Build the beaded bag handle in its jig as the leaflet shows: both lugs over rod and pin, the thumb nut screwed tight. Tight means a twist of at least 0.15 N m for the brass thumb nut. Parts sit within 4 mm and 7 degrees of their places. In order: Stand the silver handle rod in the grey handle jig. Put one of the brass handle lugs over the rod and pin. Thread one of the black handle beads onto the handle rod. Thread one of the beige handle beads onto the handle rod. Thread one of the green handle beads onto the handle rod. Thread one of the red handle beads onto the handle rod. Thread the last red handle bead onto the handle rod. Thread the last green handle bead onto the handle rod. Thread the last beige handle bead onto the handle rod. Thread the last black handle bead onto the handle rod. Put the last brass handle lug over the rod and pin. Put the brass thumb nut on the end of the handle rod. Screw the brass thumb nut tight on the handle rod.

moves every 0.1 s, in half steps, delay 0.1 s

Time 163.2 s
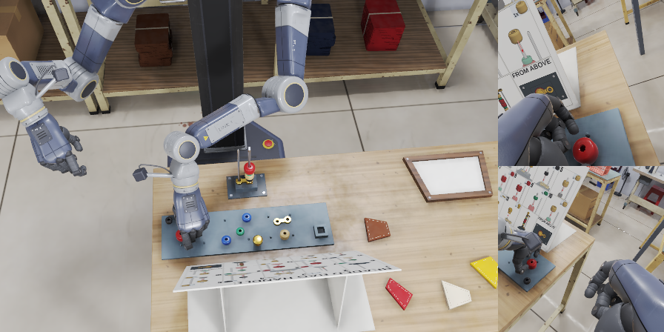C556 R403723402532594512536500407027t516518607i516576607m506544574r490540566l479539559e382730473 L457769377482598493465500594023t517480607i516427608m506457574r490459566l479461559e520723454

hold
hold
Lt500495500i500505500
Li501505500
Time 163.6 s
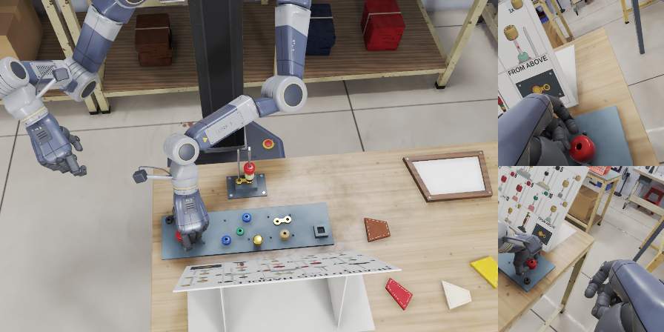C556 R403723402532594512536500407027t516518607i516576607m506544574r490540566l479539559e382730473 L456770377482598493465500594023t517480607i516427608m506457574r490459566l479461559e520723454

Li501505500
Lt501497500i501505500
Li500505500
Lt500498500i500503500
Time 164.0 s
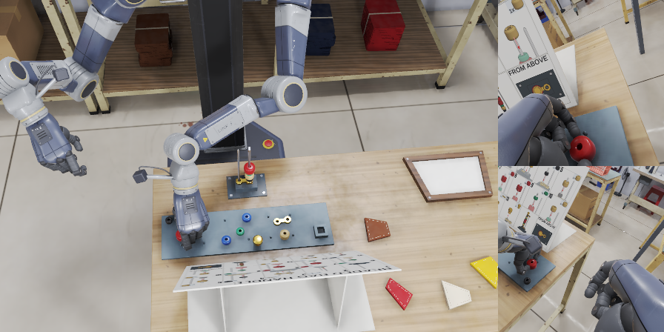C556 R403723402532594512536500407027t516518607i516576607m506544574r490540566l479539559e382730473 L456770377482598493465500594015t517475607i518434608m506457574r490459566l479461559e520723454

Lt499501499i500502498
Lt500498498i501504497m500500497r500500497l500499498
Ll500500497
Lt500496499i500504499m500500497r500500497
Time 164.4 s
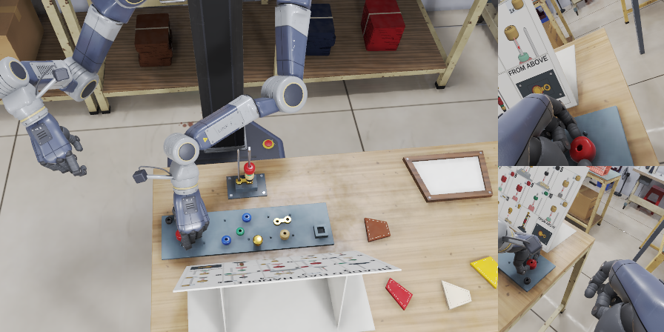C556 R403723402532594512536500407027t516518607i516576607m506544574r490540566l479539559e382730473 L456770377482598493465500594014t517475606i518435607m506457572r490459564l479461558e520723454

Lm500500497r500500497l501500498
Lm500500497l501499498
Li501505498m500500497r500500497l501499498
L503496503m500500497l500499498
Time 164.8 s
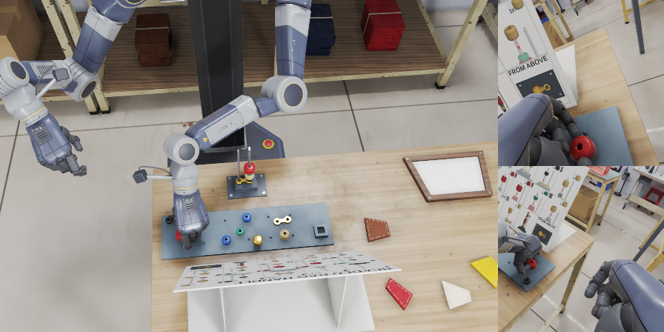C556 R403723402532594512536500407027t516518607i516576607m506544574r490540566l479539559e382730473 L456770377482598493465500594013t517473606i517434608m506457569r490459561l479461555e520723454

L505476504m500500497r500499497
L508452507e512490490
L521432518m500499498l500499499e527494491
L537424533e537504499
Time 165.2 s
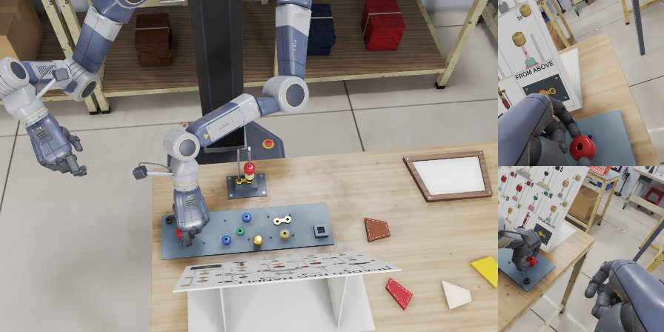C556 R403723402533594512536500407027t516518607i516576607m506544574r490540566l479539559e382730473 L457763378482598493465500594013t517473607i518434608m506457565r490459558l479460553e523722452

L550422544e544510508
L558420551e545510510
L563422555e545510510
L566426558
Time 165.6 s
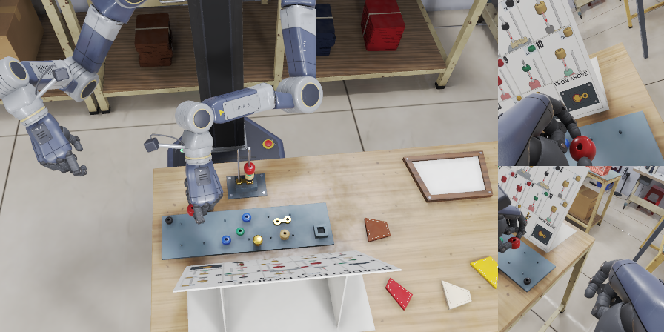C556 R403723402533594512536500407027t516518607i516576607m506544574r490540566l479539559e382730473 L467748386482598493465500594013t517473607i518434608m506456564r490458558l479459552e531724454

L567430561
L568436565
L571440569
L571444569
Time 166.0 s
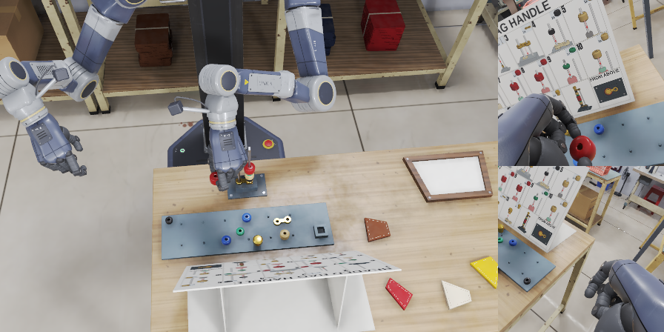C556 R403723402533594512536500407027t516518607i516576607m506544574r490540566l479539559e382730473 L482732401482598492465501594013t517473607i518434608m506456564r490458558l479459552e541727458

L564456564e534502512
L555470554e532500512
L544490542e527508520
L533508531e521516529
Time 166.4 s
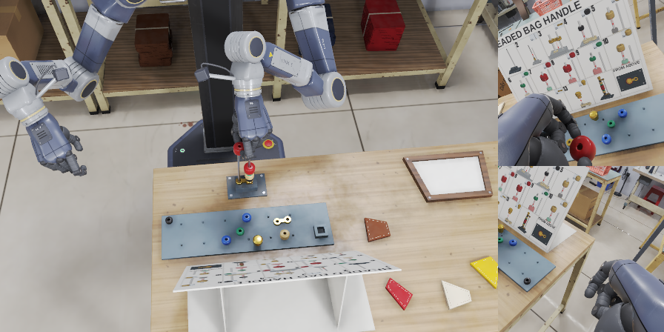C556 R403723402532594512536500407027t516518607i516576607m506544574r490540566l479539559e382730473 L495723413482598492465501594013t517473607i518434608m506456564r490458558l479459552e548728462

L519512518e511514521
L508504507
hold
hold
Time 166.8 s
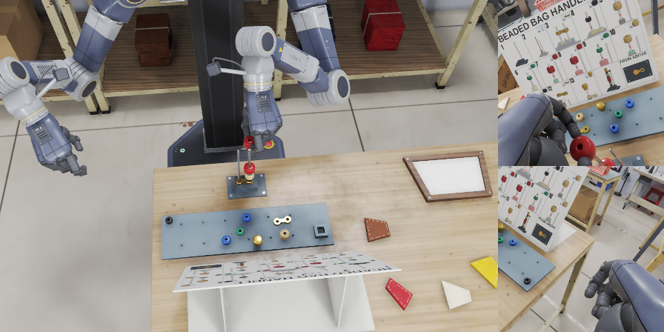C556 R403723402532594512536500407027t516518607i516576607m506544574r490540566l479539559e382730473 L499725416482598493465500594013t517473607i518434608m506456564r490458558l479459552e549730465

L501502498
L501506496
L501508498
L500510500
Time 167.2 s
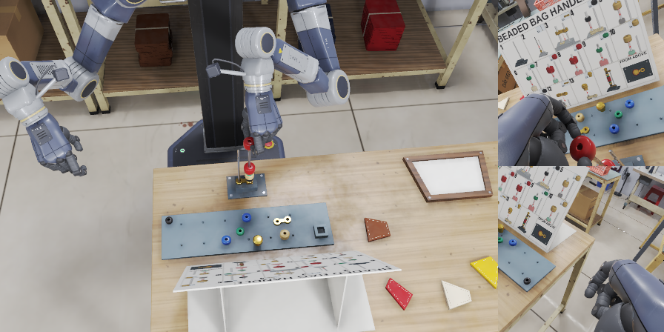C556 R403723402532594512536500407027t516518607i516576607m506544574r490540566l479539559e382730473 L498726415482598493465500594013t517473607i518434608m506456564r490458558l479459552e549731466

L501514503
L501522503
L502534501497500508500
L504546501494500515500
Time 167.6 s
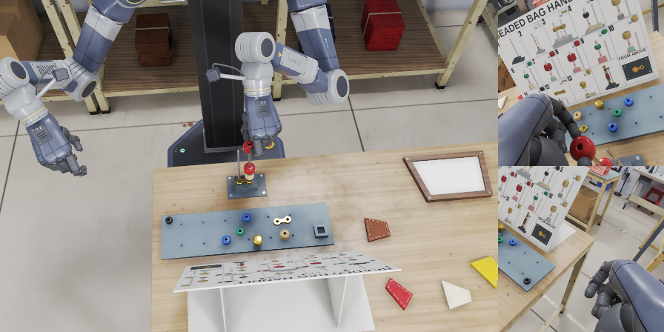C556 R403723402532594512536500407027t516518607i516576607m506544574r490540566l479539559e382730473 L498730415482598493465500594013t517473607i518434608m506456564r490458558l479459552e550734471

L505558504492500521500
L505564504491500520500e487550617
L503556503491500518500e477538604
L501540503494500515500t499499499i500504499r500499499
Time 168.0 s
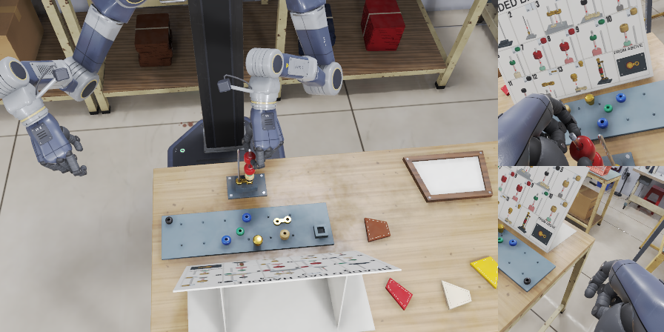C556 R403723402532594512536500407027t516518607i516576607m506544574r490540566l479539559e382730473 L498743415468594488465500594013t517473607i518434608m506456564r490458558l479459552e547744494

L502522501i500501500r500499500
Lt500501500i500499500r500501500
Lt500502500i500498500r500501500
L501500503t500504501i500497500
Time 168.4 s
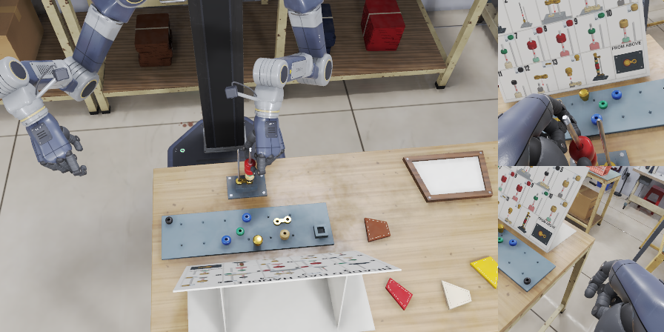C556 R403723402532594512536500407027t516518607i516576607m506544574r490540566l479539559e382730473 L498747415464592487465500594014t517474606i517433608m506456564r490458558l479459552e544746499

Lt500505500i500496499
Lt499505500i499494500m500501504r500500502l500501503
Li499496499m500500506l500501504
Lt500501500m500500506r500501506l500501503
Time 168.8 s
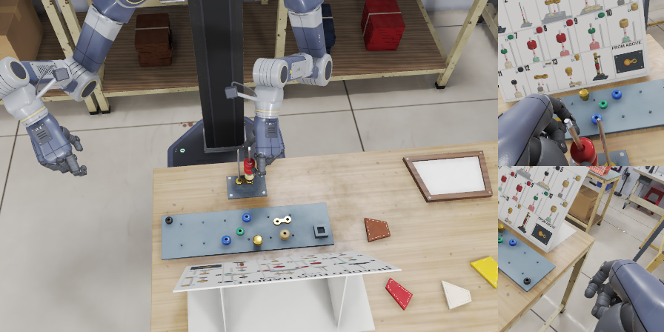C556 R403723402532594512536500407027t516518607i516576607m506544574r490540566l479539559e382730473 L498747415464592487465500594022t517479607i517428608m506456567r490459559l479460554e544746499

Lm500500506
Lr500501504l500500502
hold
Lr500500502
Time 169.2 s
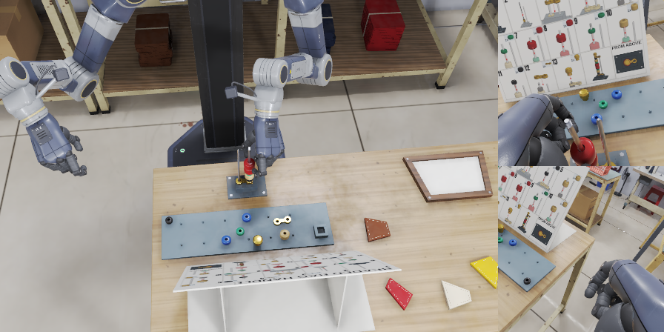C556 R403723402532594512536500407027t516518607i516576607m506544574r490540566l479539559e382730473 L498747415464592487465500594023t517480607i517427607m506456574r490460565l478460558e544746499

Ll500500502
hold
R506500500t500505500i500496501 L505498504l501501502
R526508493499500502500 L524488511
R552520487i501495500 L547476517
R577532481499498504500i501496500 L567462514498496499500
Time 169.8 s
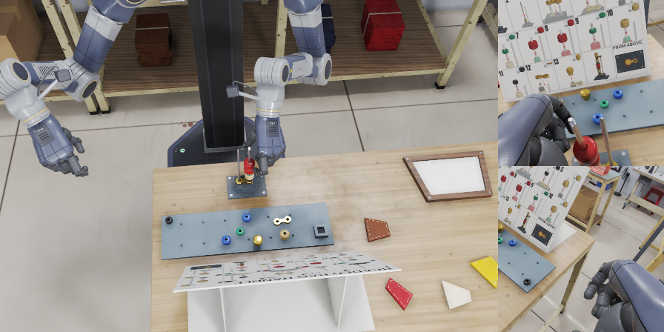C556 R407725401532594512536500407022t516522607i516573608m506544574r490540566l479539559e385731472 L501745416464592487465500594023t517480607i517427607m506456574r490460566l479461560e543747502

R593542479498496506500t500501500 L579452506501494498500
R598544476498498506500t501501500i500499500 L586444498501494496500
R598544476498498506500t500499499i500499499 L591440495501494496500e565472456
R597544478496498505500t500502499i500497499m500500498r500501498l500501499 L595442497501494496500
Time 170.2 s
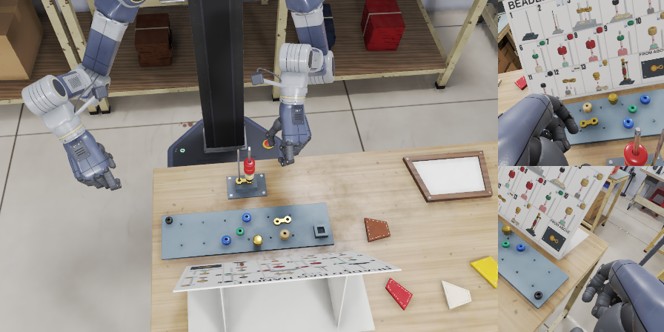C556 R426734396528595512537501407018t517523607i517570608m506544574r490540566l479539559e393735471 L519735417466593485461500592023t517480607i517427607m506456574r490460566l479461560e552743496

R597544478496498505500t500501500i499500500m499500500r500501500l500500501 L592444498501494496500
R598542476496498505500i500501500l500500501e526504482 L573454499503494497500
R599542475496498505500m500500501r500500501e523498477 L549468499
R599544475497498503500 L523484500
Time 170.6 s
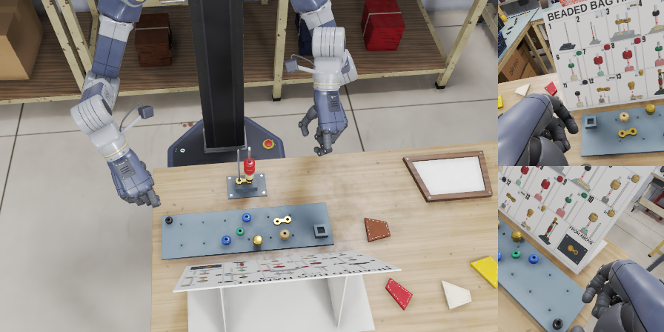C556 R448744390524597511539501408017t517524606i517569607m506544574r490541566l478539560e399736467 L536724416469594485457500590023t517480607i517427607m506456574r490460566l479461560e563737490

R598546476497498503500
R596544476496498505500 L501498503
R597542474496498505500
R595544473499498504500
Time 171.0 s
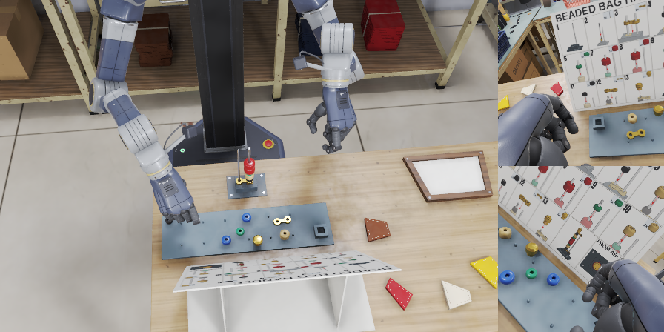C556 R469754384520597510541501409018t517524606i517570607m506544574r490541566l478539560e407735460 L538723416469594486457499590023t517480607i517427607m506456574r490460566l479461560e563737490

R591546474497498503500
R572538478497498503500
R550526486
R524510494497500501500
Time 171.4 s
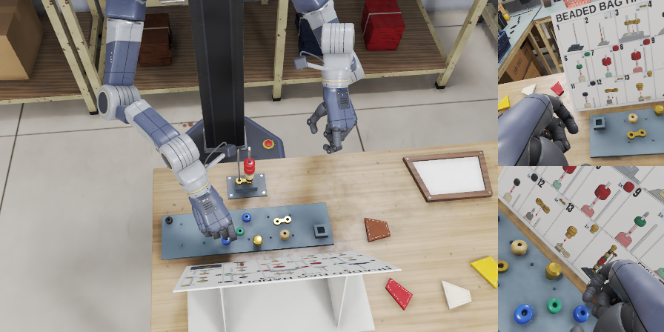C556 R487763379517598509543501410018t517524606i517570607m506544574r490541566l478539560e415732453 L539723416469594486457500590023t517480607i517427607m506456574r490460566l479461560e563737490

R506502500
hold
R497498501
hold
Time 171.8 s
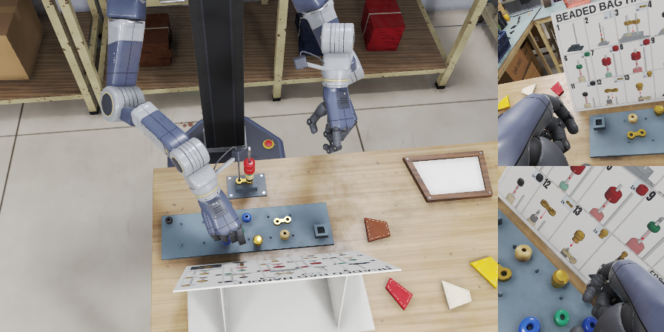C556 R489764379516598508543500410018t517524606i517570607m506544574r490541566l478539560e416732453 L538723416469594486457500590023t517480607i517427607m506456574r490460566l479461560e563737490

hold
R496498500 L497500501
hold
R496498500 L496498500
L497498501
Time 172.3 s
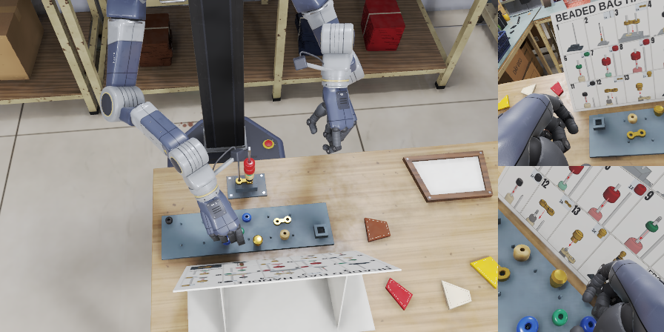C556 R489764378517598508543500410018t517524606i517570607m506544574r490541566l478539560e416732453 L538723416469594486457500590023t517480607i517427607m506456574r490460566l479461560e563737490

hold
hold
R508510507
R517522513499500497500
R517528513e502504505
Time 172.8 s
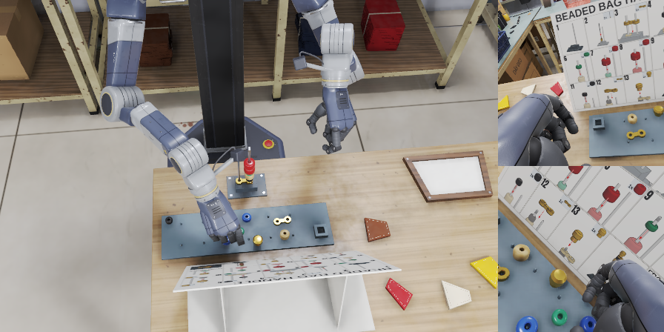C556 R490765379517598508543500410018t517524606i517570607m506544574r490541566l478539560e416732454 L538723416469594486457500590023t517480607i517427607m506456574r490460566l479461560e563737490

R512524509
R507520505
R505518504
R501510503
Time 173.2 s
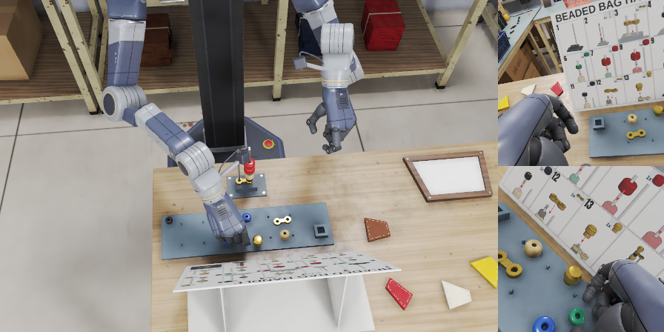C556 R492771380518598508543500410018t517524606i517570607m506544574r490541566l478539560e417733455 L538723416469594486457500590023t517480607i517427607m506456574r490460566l479461560e563737490

hold
hold
Rt500504500i500496500
Rt500505500
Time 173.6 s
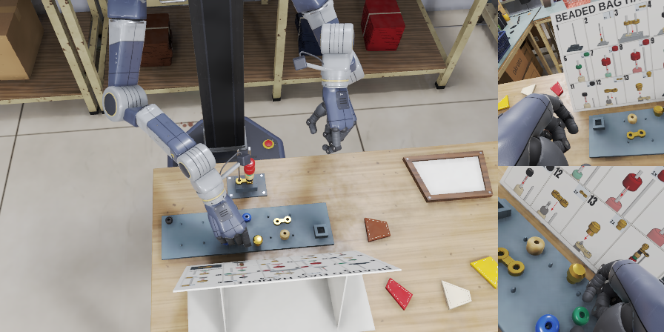C556 R493772381518598508543500410017t517525606i517569607m506544574r490541566l478539560e417733455 L538723416469594486457500590023t517480607i517427607m506456574r490460566l479461560e563737490

Rt501504500i501496501
Rt501503500i501495501
Ri500495500
Rt500502500i500495500
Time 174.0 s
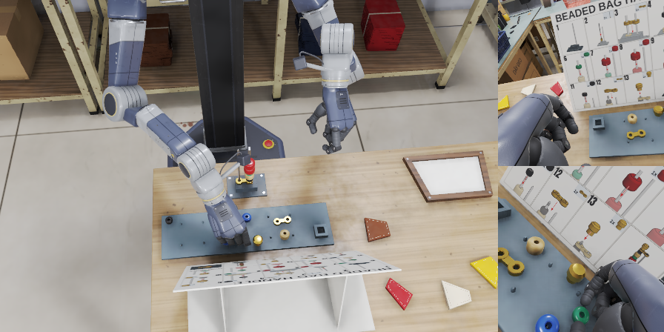C556 R493772381518598508543500410008t518530607i518563608m506544574r490541566l478539560e417733455 L538723416469594486457500590023t517480607i517427607m506456574r490460566l479461560e563737490

Rt500502500i501495500
Rt500499500i500499500
Rt500501499i500497498m500500499r500500499l501500499
Rt500503498i500496497m500500497r500500497l501500497
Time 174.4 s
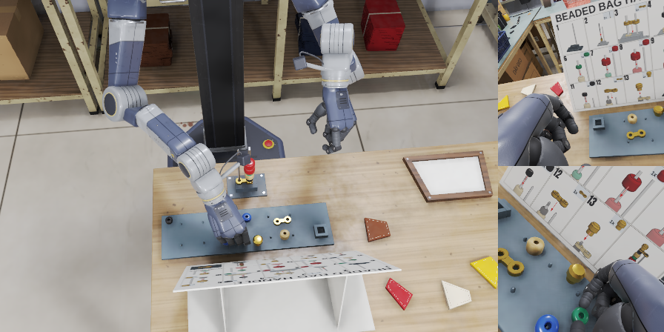C556 R493772380518598508543500410008t518529607i518561608m506544574r490541566l479539560e417733455 L538723416469594486457500590023t517480607i517427607m506456574r490460566l479461560e563737490

Ri501497498
Rt500504498i501495498m500500497r500500497l501500497
Rm500500497r500500497l500500497
Rm500500497
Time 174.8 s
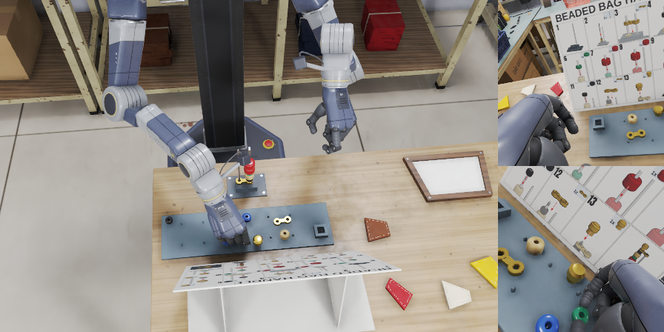C556 R493772381518598508543500410007t518531607i518562609m506544570r490541562l479539556e417733455 L538723416469594486457500590023t517480607i517427607m506456574r490460566l479461560e563737490

Rm500500497r500500497l500500498
hold
Ri501494497m500500497r499501498l500501498
R499500502
hold
Rm500501499r500501498l500501499
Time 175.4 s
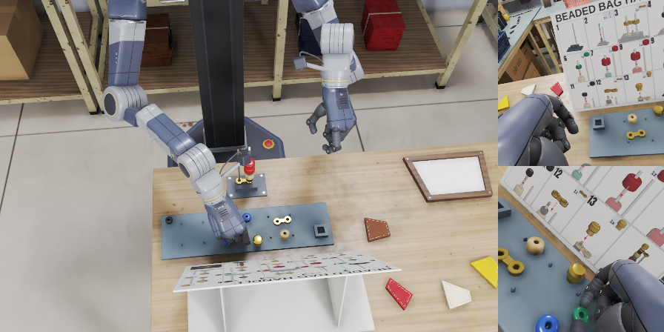C556 R493772381518598508543500410007t518531607i518562608m506544565r490542558l478541552e417733455 L538723416469594486457500590023t517480607i517427607m506456574r490460566l479461560e563737490

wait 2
R499476504
R499452508
R501432522500494500500
R503422537500486500500
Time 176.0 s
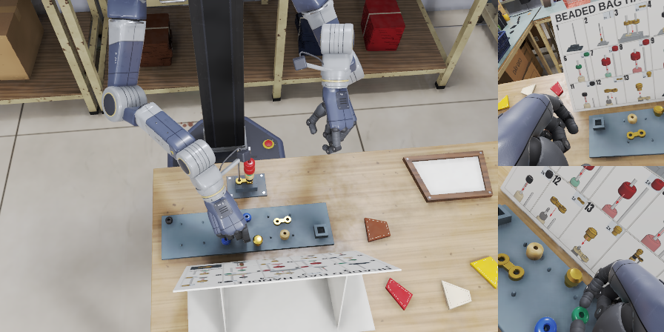C556 R493765382517598508544500410008t518531607i518562608m506545565r490542557l478541552e416732454 L538723416469594486457499590023t517480607i517427607m506456574r490460566l479461560e563737490

R507412551500480500500
R508408558500478500500
R510404561502478501500e493476474
R510402559502478501500e495470466
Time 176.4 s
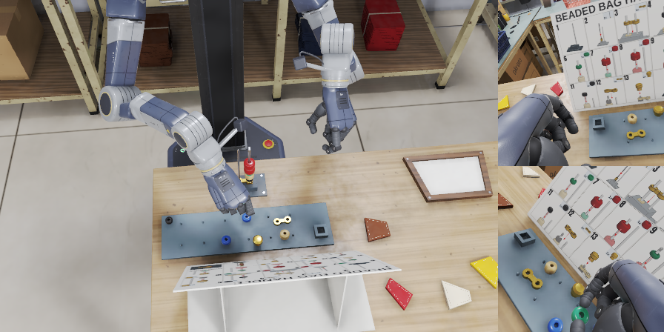C556 R494746393516598510556499417008t518531607i518562608m506545565r490542557l478541552e414730451 L538723416469594486457500590023t517480607i517427607m506456574r490460566l479461560e563737490

R510404559502478501500e501466462
R512408560502478501500
R514430565500480500500
R513460569500482500500
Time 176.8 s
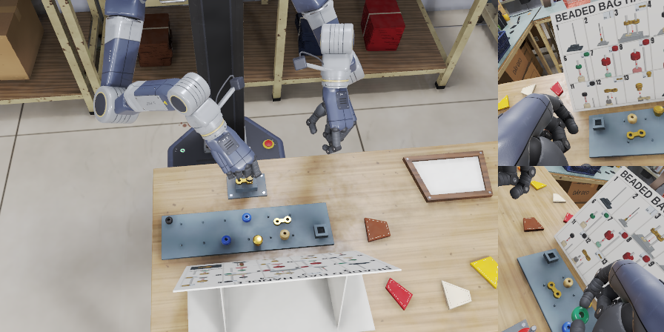C556 R496726405514598512568499427008t518531607i518562608m506545565r490542557l478541552e415723444 L538723416469594486457499590023t517480607i517427607m506456574r490460566l479461560e563737490

R510494559
R504516540
R501518520
R500506506
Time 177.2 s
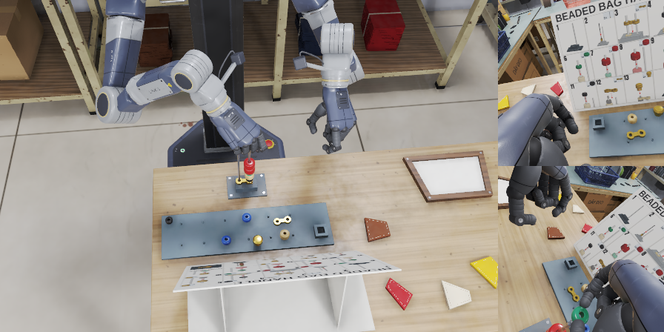C556 R498726416513598513572500431008t518531607i518562608m506545565r490542557l478541552e416726447 L538723416469594486457500590023t517480607i517427607m506456574r490460566l479461560e563737490

hold
hold
R498502499
R497506497
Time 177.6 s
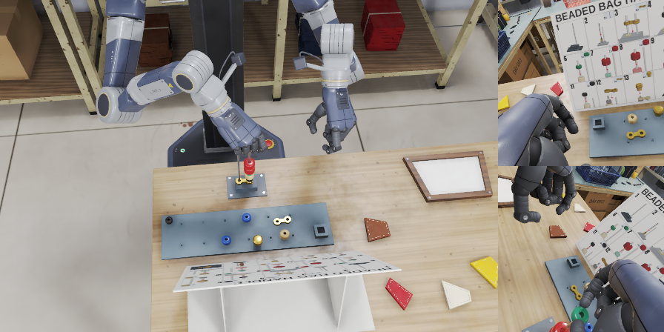C556 R498726416513598514572500431008t518531607i518562608m506545565r490542557l478541552e416726447 L538723416469594486457500590023t517480607i517427607m506456574r490460566l479461560e563737490

R496510499
R497512501
R497514501
R497518501503498499500
